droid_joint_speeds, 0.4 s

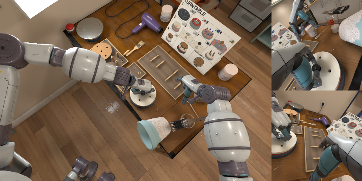R joints 131 52 -98 82 113 -52 -16, 865 -249 867, -12 12 -99, 74 68 0, 85, tips 21 -14 152, 21 130 153, 9 54 93. L joints 144 28 -120 102 85 -31 26, 761 -58 815, 1 1 -100, -60 80 0, 12, tips 24 -35 133, 26 -79 135, 9 -56 78. Torso joints 285. Base. Camera 481 -184 1695, 29 18 -94, 51 -86 -1

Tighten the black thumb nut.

[0.01, 0.00, 0.00, 0.00, 0.00, -0.01, 0.00, 0.29, 0.000, 0.000, 0.000, 0.000, 0.000, 0.000, 0.000, 0.000, 0.000, -0.34, 0.06, 0.44, -0.32, 1.02, -0.39, -1.92, 1.00, 0.000, 0.000, 0.000, 0.000, 0.000, 0.000, 0.000, 0.000, 0.000, -0.005, 0.000, 0.000, 0.000]
